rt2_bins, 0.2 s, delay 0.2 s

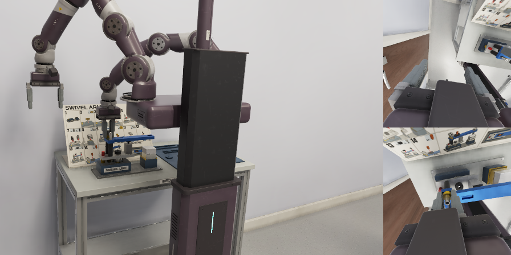R 315 220 165, 0 0 -100, 1 -100 0, 21. L 268 475 312, 0 1 -100, 0 -100 -1, 94. Base. Camera -1060 650 551, 83 -52 -23, -51 -86 7

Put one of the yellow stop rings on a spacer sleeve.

0 128 128 128 128 128 130 160 128 128 128 128 128 128 0 128 128 128
